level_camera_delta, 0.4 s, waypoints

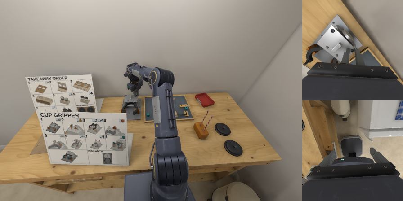R 406 432 -90, 0 100 0, 11 0 -99, 110. L -115 603 669, 0 100 0, 69 0 73, 17. Base. Head 84 45. Camera 686, 0 71 71, 100 0 0

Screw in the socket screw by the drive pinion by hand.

R500500499500500500500 L500500500500455499500 B500500500
